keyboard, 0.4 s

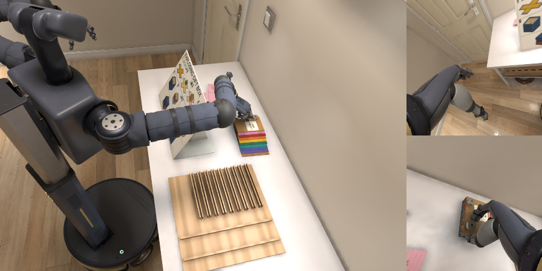R 234 943 882, 0 100 0, 98 0 -21, 39, tips 14 20 124, 24 74 125, 6 74 125, -10 41 63, -21 39 58. L -501 720 1096, 0 100 0, -66 0 -75, 96, tips 15 12 123, 21 -106 124, 4 -106 125, -13 -107 122, -28 -104 102. Base. Camera 1002, 5 78 63, 100 -6 0

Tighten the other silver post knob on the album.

R> q14 x1 ring 0 0 2
